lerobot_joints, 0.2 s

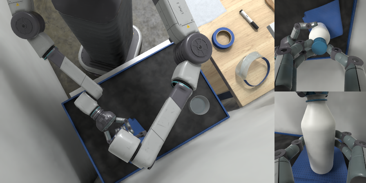R joints 60 -16 -101 42 71 20 90, 618 347 99, 43 90 -3, 91 -43 0, 55, tips 0 -38 145, 12 35 147, -12 35 146. L joints 77 47 -67 66 -103 96 52, 621 351 193, 4 -3 -100, 80 59 1, 23, tips 0 20 144, 12 -22 146, -12 -18 145. Torso joints 415. Camera 537 373 1112, -13 -3 -99, -27 96 0
{"right_j1.pos": 60.2, "right_j2.pos": -15.9, "right_j3.pos": -101.0, "right_j4.pos": 42.3, "right_j5.pos": 71.0, "right_j6.pos": 20.5, "right_j7.pos": 90.0, "right_grip.pos": 44, "right_thumb_x.pos": 0.0, "right_thumb_y.pos": -37.5, "right_thumb_z.pos": 145.0, "right_index_x.pos": 11.5, "right_index_y.pos": 34.9, "right_index_z.pos": 146.6, "right_middle_x.pos": -11.5, "right_middle_y.pos": 35.2, "right_middle_z.pos": 146.4, "left_j1.pos": 77.5, "left_j2.pos": 47.0, "left_j3.pos": -66.7, "left_j4.pos": 65.5, "left_j5.pos": -103.2, "left_j6.pos": 96.1, "left_j7.pos": 52.2, "left_grip.pos": 18, "left_thumb_x.pos": 0.0, "left_thumb_y.pos": 20.3, "left_thumb_z.pos": 144.4, "left_index_x.pos": 11.5, "left_index_y.pos": -21.6, "left_index_z.pos": 145.6, "left_middle_x.pos": -11.5, "left_middle_y.pos": -18.2, "left_middle_z.pos": 145.2, "t1.pos": 414.9}

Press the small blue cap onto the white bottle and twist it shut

{"right_j1.pos": 60.3, "right_j2.pos": -15.9, "right_j3.pos": -101.2, "right_j4.pos": 42.3, "right_j5.pos": 70.9, "right_j6.pos": 20.6, "right_j7.pos": 90.3, "right_grip.pos": 32, "right_thumb_x.pos": 0.0, "right_thumb_y.pos": -9.5, "right_thumb_z.pos": 137.9, "right_index_x.pos": 11.5, "right_index_y.pos": 11.7, "right_index_z.pos": 141.4, "right_middle_x.pos": -11.5, "right_middle_y.pos": 11.9, "right_middle_z.pos": 141.2, "left_j1.pos": 77.5, "left_j2.pos": 47.2, "left_j3.pos": -67.9, "left_j4.pos": 65.5, "left_j5.pos": -102.9, "left_j6.pos": 95.0, "left_j7.pos": 28.7, "left_grip.pos": 7, "left_thumb_x.pos": 0.0, "left_thumb_y.pos": -2.5, "left_thumb_z.pos": 134.6, "left_index_x.pos": 11.5, "left_index_y.pos": 0.2, "left_index_z.pos": 137.9, "left_middle_x.pos": -11.5, "left_middle_y.pos": -2.6, "left_middle_z.pos": 139.6, "t1.pos": 414.7}
